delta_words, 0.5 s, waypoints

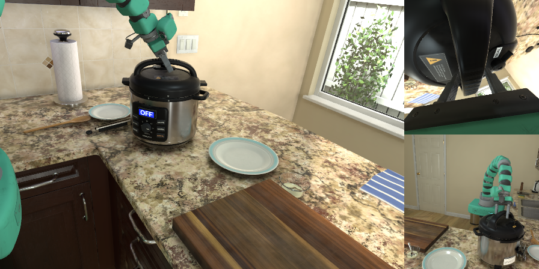R -109 272 1070, 41 84 35, -42 -16 89, 58. Camera 576, 4 46 89, 100 -9 0

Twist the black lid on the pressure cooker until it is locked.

R left 1 near 3 tipnear 1 cw 10 tipright 1
